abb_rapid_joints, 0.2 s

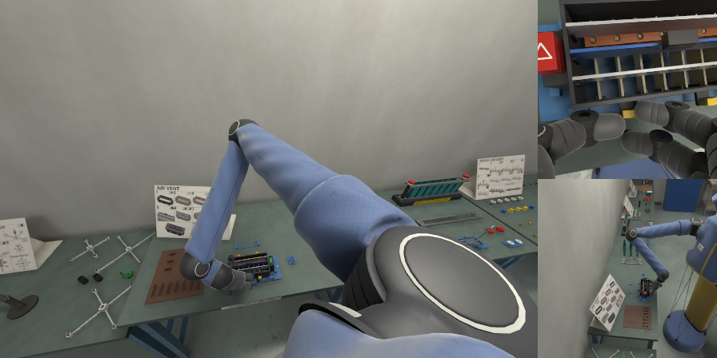R joints 91 18 -136 129 -73 -32 -26, 480 -197 43, 17 -29 -94, -67 -74 10, 2, tips 0 -14 158, 15 16 159, -15 5 158. Torso joints 900. Base. Camera 122 -61 876, 61 -52 -59, -65 -76 0
MoveAbsJ [90.6,17.7,-136.5,129.2,-72.9,-31.6,-26.2], vmax, fine, tool0;
g_MoveTo 1.7;
Set_thumb [0.0,-13.8,158.1];
Set_index [15.2,15.8,159.4];
Set_middle [-15.2,5.2,157.5];
Set_torso [900.5];
Set_base [0.0,0.0,0.0];

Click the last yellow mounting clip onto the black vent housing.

MoveAbsJ [90.4,18.0,-136.5,129.0,-72.5,-31.7,-26.8], vmax, fine, tool0;
g_MoveTo 0.0;
Set_thumb [0.0,-7.7,155.1];
Set_index [15.2,7.7,157.4];
Set_middle [-15.2,4.9,157.3];
